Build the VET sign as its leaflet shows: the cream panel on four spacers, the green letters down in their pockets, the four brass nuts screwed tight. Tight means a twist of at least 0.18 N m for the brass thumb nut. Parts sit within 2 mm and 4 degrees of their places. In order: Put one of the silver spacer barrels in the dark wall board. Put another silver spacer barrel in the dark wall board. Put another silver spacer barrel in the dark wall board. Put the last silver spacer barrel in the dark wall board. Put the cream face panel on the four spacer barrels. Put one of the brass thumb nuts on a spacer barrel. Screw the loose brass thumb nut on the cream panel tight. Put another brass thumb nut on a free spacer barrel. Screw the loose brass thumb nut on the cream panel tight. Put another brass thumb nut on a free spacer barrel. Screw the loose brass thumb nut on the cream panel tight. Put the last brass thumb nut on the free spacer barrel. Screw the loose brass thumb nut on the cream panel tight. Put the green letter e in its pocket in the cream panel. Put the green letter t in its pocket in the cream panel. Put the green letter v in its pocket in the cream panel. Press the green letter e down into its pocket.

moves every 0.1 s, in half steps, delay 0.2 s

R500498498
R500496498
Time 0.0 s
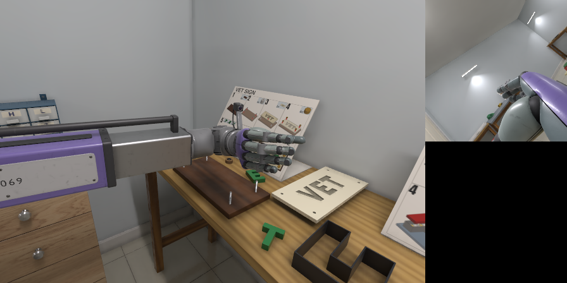C520 R534532343587486453451475416093t515490622i521603619m504605623r487605619l472601598e482549376

R500486498e500488500
R498474498e500474500
R498460498e500460500
R500450498e500450500
R500440498e500442500
R500434498e500438500
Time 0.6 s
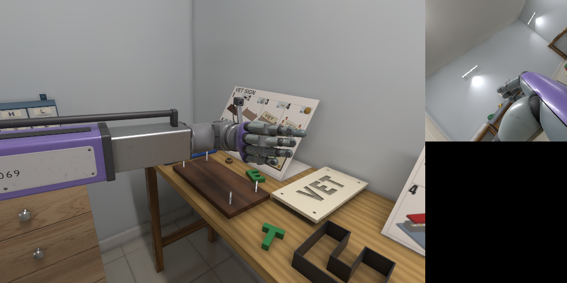C520 R534527343587486453451475416093t515490622i521603619m504605623r487605619l472601598e482542376

R498440498e500444500
R500454498e500456500
R500456498e500456500
R500452498e500454500
R498454498e500456500
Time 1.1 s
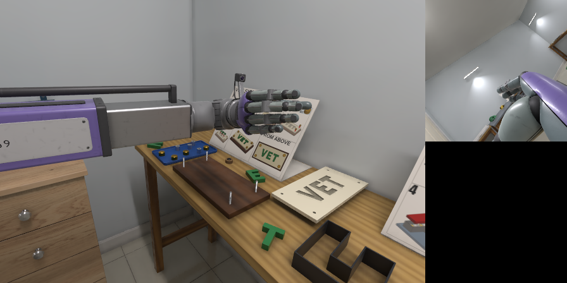C520 R534512343587486453451475416093t515490622i521603619m504605623r487605619l472601598e482529376

R500458498e500460500
R500460498e500462500
R500462498e500464500
R498464498e498464502
R498458498e500458500
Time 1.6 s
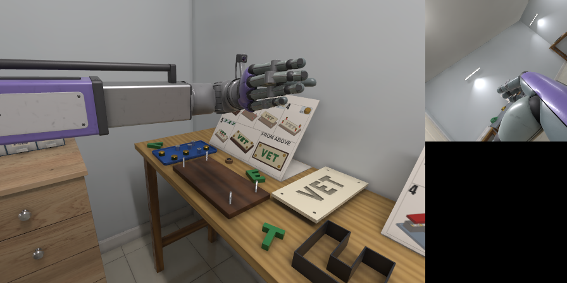C520 R534503343587486453451475416093t515490622i521603619m504605623r487605619l472601598e482519376

R500452498e500454500
R500458498e500458500
R500464498e500464500
R500470498e500470500
R500480498e500480500
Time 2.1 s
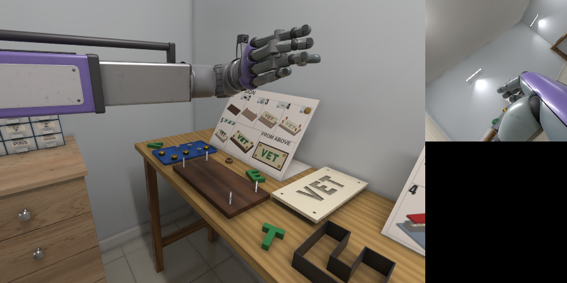C520 R534493343587486453451475416093t515490622i521603619m504605623r487605619l472601598e482509376

hold
hold
hold
hold
hold
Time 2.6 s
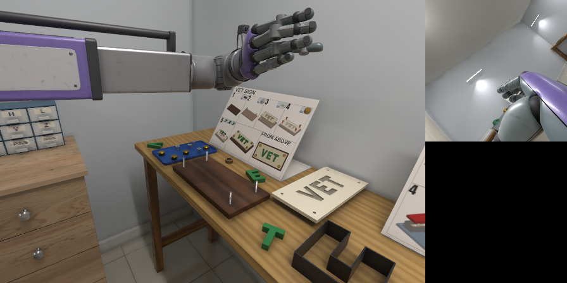C520 R534490343587486453451475416093t515490622i521603619m504605623r487605619l472601598e482506376

hold
B503494500
B507485500
B512474500
B516464500
B520455500
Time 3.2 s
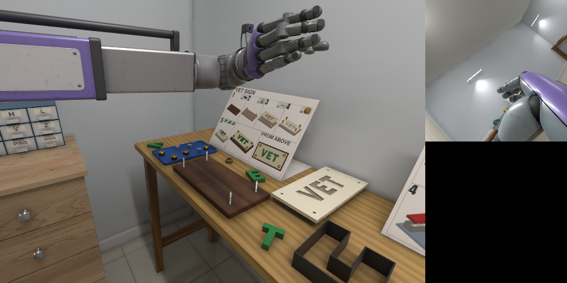C520 R539490340587486453451475416093t515490622i521603619m504605623r487605619l472601598e488506373

B523448500
B526443500
B528439500
B528438500
B527440500
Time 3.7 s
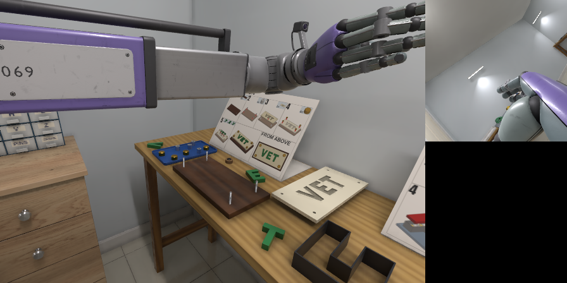C520 R567490327587486453451475416093t515490622i521603619m504605623r487605619l472601598e515506359

B525443500
B523449500
B520456500
B516465500
B511476500
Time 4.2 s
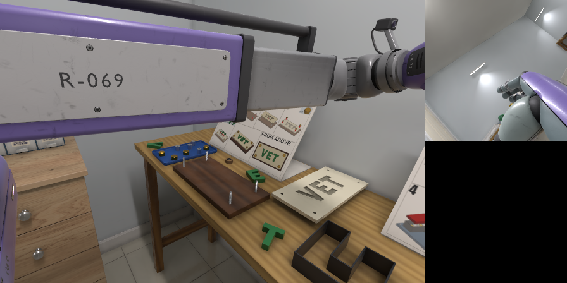C520 R597490311587487453451475416093t515490622i521603619m504605623r487605619l472601598e543506345

B506486500
hold
hold
hold
hold
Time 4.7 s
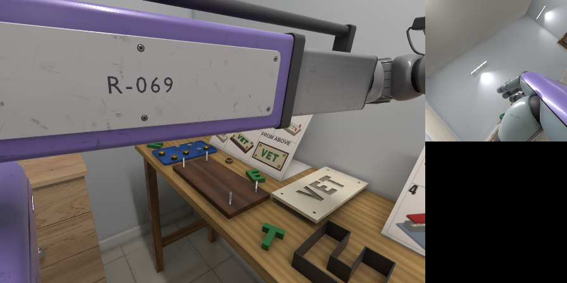C520 R601490309587486453451475416093t515490622i521603619m504605623r487605619l472601598e550506342

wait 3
Rm500499500
Ri498500500m500488501r500493502l500499501
Ri496500500m500458493r500469502l501484506
Ri495500500m501445481r502439484l505455503
Rm502448469r503436461l508439485
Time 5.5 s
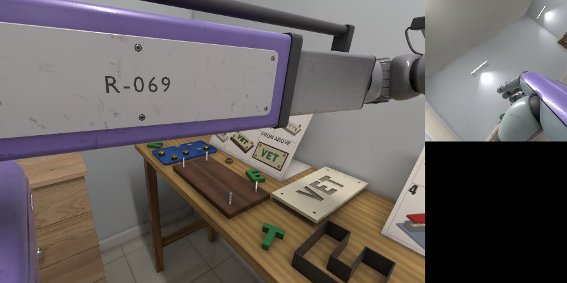C520 R601490309587486453451475416093t515490622i520603619m504598624r487602621l472601599e550506342

Rm502471474r501457457l508450470
Ri499500500r501484472
Rm501495492r501498491l503491483
Rm500497493r501499498l502497492
R500500500m500498495r501500498l502498495
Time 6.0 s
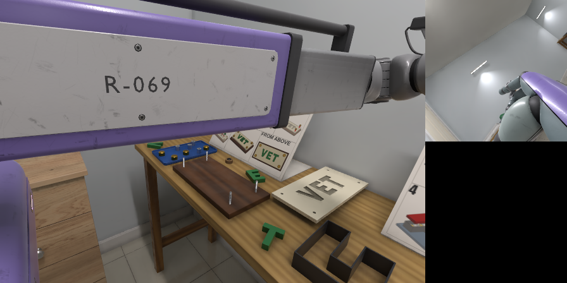C520 R601490309587486453451475416066t515490622i516603619m506539593r491532580l479535578e550506342

R502500512498494500500
R509504533496484499500
R514508562494472499500
R519516594490460500500
R519524629486448503500
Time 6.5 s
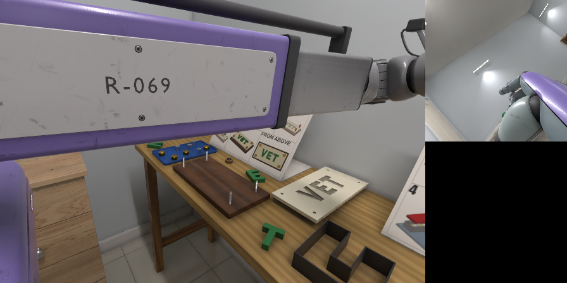C520 R603491314590485459456474414065t515490622i516603619m506536587r492532578l481532571e548508345

R514536662484436503500
R502548695483424505500
R480564728482414510500
R451584754478404514500
R412606776476398521500
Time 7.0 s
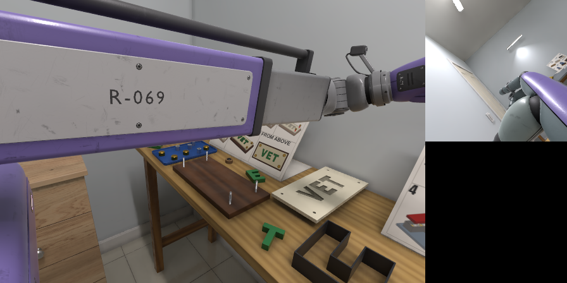C520 R606499353599486508502463407065t515490622i516603619m506536587r492532578l481532571e536518359

R369630783473392528500
R323648780470390533500
R283642774470384534500
R253618755470384534500
R238608719465390540500
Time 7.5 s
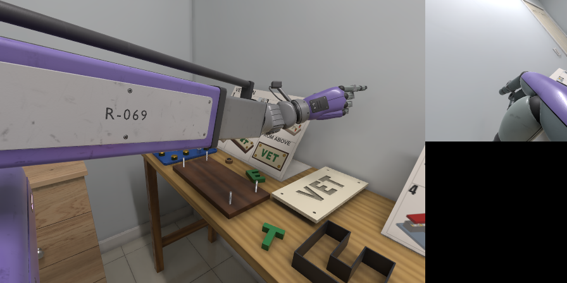C520 R570533430550515585581457460065t515490622i516603619m506536587r492532578l481532571e510534377

R231612676456402543500
R252608627445420543500
R283598586438442539500
R317590553431466532500
R358582522429488520500
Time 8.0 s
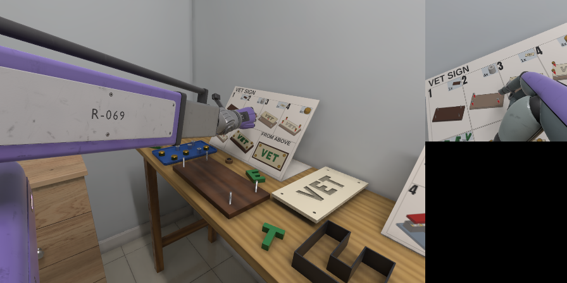C520 R514559469478547586593485532065t515490622i516603619m506536587r492532578l481532571e488535395

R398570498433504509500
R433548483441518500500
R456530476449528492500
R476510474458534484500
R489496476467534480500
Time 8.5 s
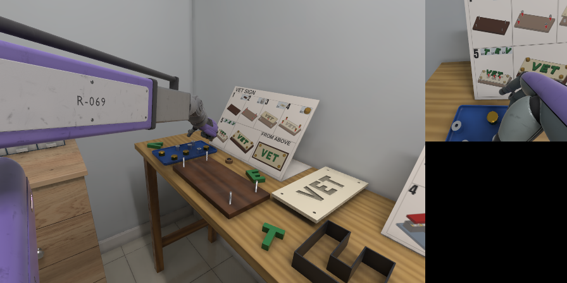C520 R484578470471582549594515529065t515490622i516603619m506536587r492532578l481532571e468529410

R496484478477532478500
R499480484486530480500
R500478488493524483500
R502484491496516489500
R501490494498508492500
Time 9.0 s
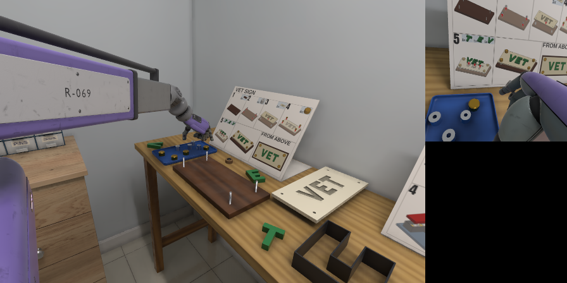C520 R484576465496592538600503502065t515490622i516603619m506536587r492532578l481532571e455526417

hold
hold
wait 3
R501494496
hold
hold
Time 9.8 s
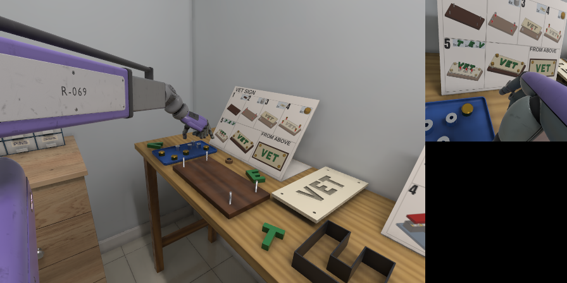C520 R484575464501593538600500499065t515490622i516603619m506536587r492532578l481532571e453526418

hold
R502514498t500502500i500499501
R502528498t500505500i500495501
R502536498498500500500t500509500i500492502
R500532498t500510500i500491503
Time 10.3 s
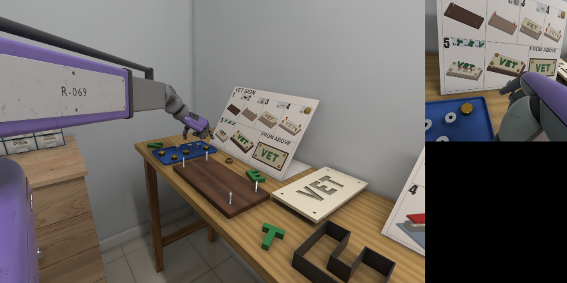C520 R484578464501593538600500499062t515492622i516602619m506536587r492532578l481532571e453528417

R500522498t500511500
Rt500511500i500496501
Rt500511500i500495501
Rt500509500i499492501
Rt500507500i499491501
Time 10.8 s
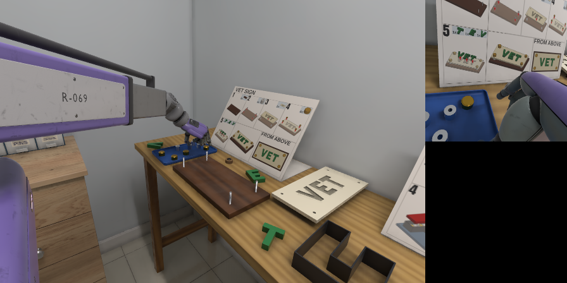C520 R484582464501593537600500499041t515508622i516592622m506536587r492532578l481532571e453532418

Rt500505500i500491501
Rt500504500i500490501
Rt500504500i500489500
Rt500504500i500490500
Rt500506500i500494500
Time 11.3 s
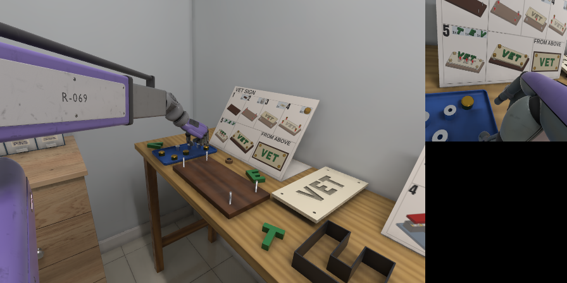C520 R484582464501593537600500499025t515517622i515577623m506536587r492532578l481532571e453532418

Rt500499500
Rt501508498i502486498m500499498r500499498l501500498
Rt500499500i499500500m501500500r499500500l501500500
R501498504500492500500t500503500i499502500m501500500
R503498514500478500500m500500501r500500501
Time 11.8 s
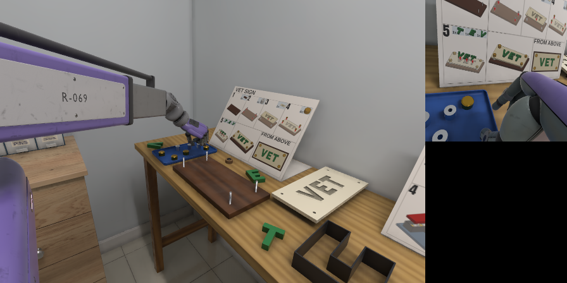C520 R484582464500593537600500499013t516523622i516566623m506536586r491531578l482532570e453532418

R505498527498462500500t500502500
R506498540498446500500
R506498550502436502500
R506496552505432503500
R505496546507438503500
